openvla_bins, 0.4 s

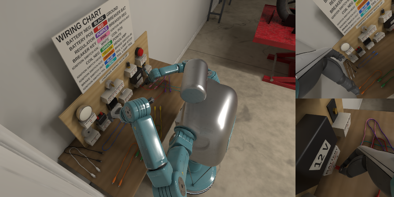R -40 -113 1451, -69 54 49, 44 -22 87, 0, tips 15 38 124, 16 52 126, 6 44 70. L -105 109 748, 6 62 78, 87 35 -35, 96, tips 15 12 123, 21 -106 124, 4 -106 125. Base. Camera 1927, -6 -62 -78

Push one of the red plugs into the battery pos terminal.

128 128 128 128 128 128 34 128 123 128 128 133 128 128 128 129 128 128 128 128 128 128 255 128 128 128 128 128 128 128 128 128 128 128 128
